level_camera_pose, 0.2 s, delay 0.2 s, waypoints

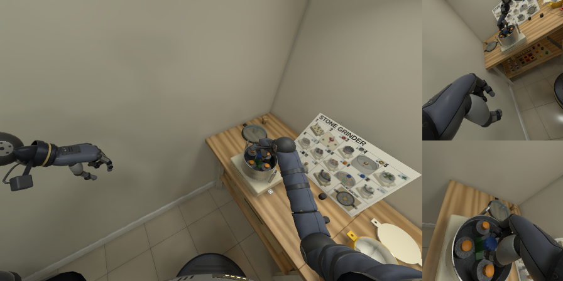R 241 628 455, 0 100 0, -2 0 100, 16, tips 14 25 125, 15 67 126, 7 44 72, -10 41 64, -21 41 58. L -360 456 261, 1 100 0, -77 1 -64, 19, tips 15 -23 124, 15 -71 125, 6 -43 74, -10 -41 66, -21 -39 60. Base. Head 0 49. Camera 788, 0 75 66, 100 0 0
R560657364500600500498500600016t500500500i500500500m500500500r500500500l500500500 L410614315501600500423501436019t500500500i500500500m500500500r500500500l500500500 B500500500 E500500

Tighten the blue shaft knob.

R560657364500600500499500600019t490499500i511502500m500500499 L410614315500600500423501436018 E499500
